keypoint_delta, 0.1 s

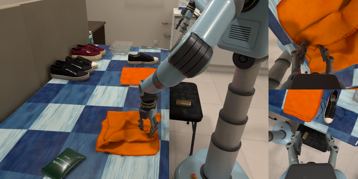R 327 343 1512, -42 90 -9, -27 -3 96, 75. L 64 628 734, 1 100 0, -87 1 49, 42. Camera 1391, 0 49 87, 100 -1 0

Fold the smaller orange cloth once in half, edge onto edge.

R500500500 L500500500508500495491500505
